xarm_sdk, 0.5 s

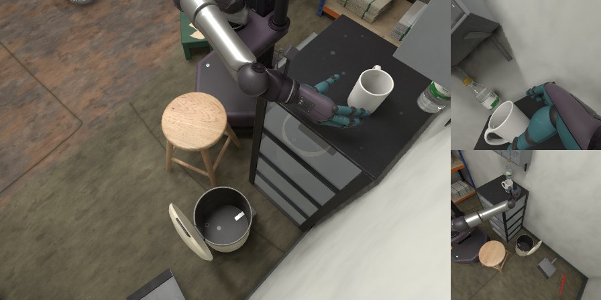R 261 613 963, -90 33 -29, 34 94 0, 96, tips 15 -13 123, 21 106 124, 4 106 125, -13 106 122, -27 101 104. Camera 736 711 1565, -25 -32 -91, -72 70 -4
arm.set_servo_cartesian([260.8, 613.1, 963.2, 179.5, -73.0, 160.4])
arm.set_gripper_position(850)
arm.move_thumb(15.2, -12.7, 122.9)
arm.move_index(21.3, 105.5, 124.3)
arm.move_middle(3.8, 106.4, 125.5)
arm.move_ring(-12.6, 106.4, 121.8)
arm.move_little(-27.1, 101.2, 103.9)

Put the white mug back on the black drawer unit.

arm.set_servo_cartesian([331.4, 579.7, 994.0, 179.8, -73.0, 160.3])
arm.move_thumb(15.1, -12.6, 123.0)
arm.move_index(21.2, 105.7, 124.4)
arm.move_middle(3.9, 106.6, 125.4)
arm.move_ring(-12.6, 106.9, 121.7)
arm.move_little(-28.6, 103.8, 102.8)
